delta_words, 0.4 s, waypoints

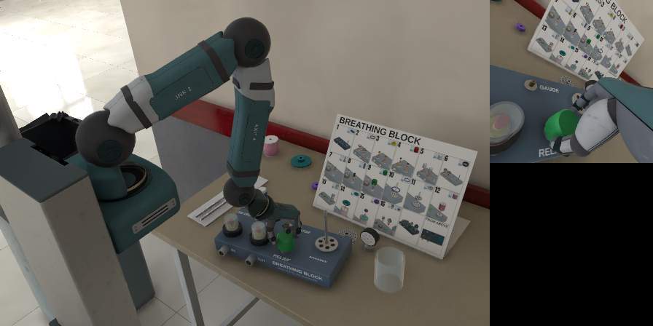R 6 897 1001, 0 100 0, 93 0 37, 31, tips 17 14 125, 14 76 126, 6 45 70. Base. Camera 996, -6 54 84, 99 12 0

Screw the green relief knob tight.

R right 0 tipaway 0 close 9t477508500i521493500m500500500
